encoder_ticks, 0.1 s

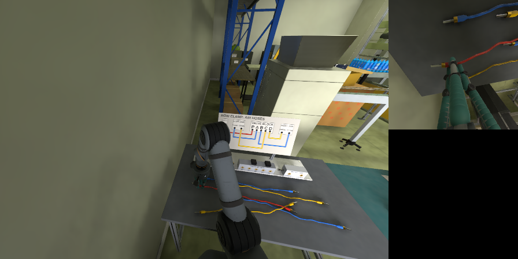R joints -31 5 41 117 -7 24 -12, 498 223 75, 0 0 -100, 53 -85 0, 18. Torso joints 855. Base. Camera 27 183 856, 80 14 -58, 17 -99 0
1701,2106,2519,3383,1973,2326,1909,18,855,0,0,2048

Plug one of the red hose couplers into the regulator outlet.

1700,2106,2520,3382,1973,2325,1910,11,855,0,0,2048
